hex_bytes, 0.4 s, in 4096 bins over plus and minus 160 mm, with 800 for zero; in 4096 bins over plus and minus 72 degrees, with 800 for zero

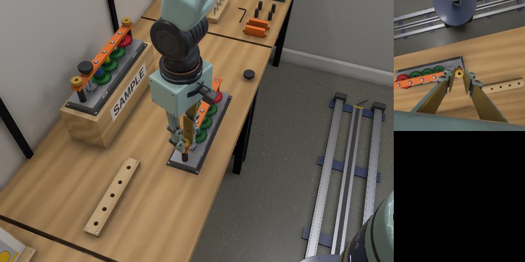R -32 766 584, 0 100 0, -66 0 -75, 27. Camera 878, 0 78 62, 100 0 0

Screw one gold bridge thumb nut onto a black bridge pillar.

8027FC8068018028F1FFF
